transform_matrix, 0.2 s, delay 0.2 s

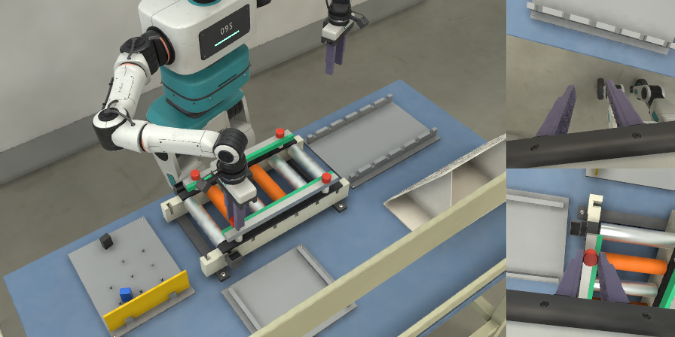R 527 -366 159, -1 0 -100, -97 23 1, 25. L 331 296 158, 0 0 -100, 16 -99 0, 52. Base. Camera 1141 -927 1248, -47 48 -74, 73 68 -2
right matrix: -0.234 -0.972 -0.007 0.527 -0.972 0.234 -0.004 -0.366 0.005 0.006 -1.000 0.159; gripper: 0.025
left matrix: 0.987 0.162 0.000 0.331 0.162 -0.987 0.001 0.296 0.000 -0.001 -1.000 0.158; gripper: 0.052
base: 0.000 0.000 0.000

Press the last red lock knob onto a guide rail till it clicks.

right matrix: -0.234 -0.972 0.001 0.530 -0.972 0.234 -0.002 -0.363 0.001 -0.001 -1.000 0.155; gripper: 0.016
left matrix: 0.987 0.162 -0.001 0.331 0.162 -0.987 0.001 0.296 -0.001 -0.001 -1.000 0.159; gripper: 0.051
